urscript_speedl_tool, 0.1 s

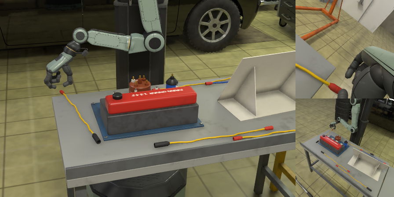R -397 823 1689, 3 100 -7, -90 0 -44, 16, tips 22 31 129, 23 81 130, 8 52 90, -13 49 79. Base. Camera 843, 1 46 89, 100 -2 0

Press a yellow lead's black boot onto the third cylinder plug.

speedl(in_tool([0.029, -0.008, -0.117, 0.01, 0.00, -0.08]), a=5)
rq_move(215)
set_thumb([0.000, 0.000, 0.000])
set_index([0.000, 0.000, 0.000])
set_middle([0.000, 0.000, 0.000])
set_ring([0.000, 0.000, 0.000])
set_base([0.000, 0.000, 0.00])
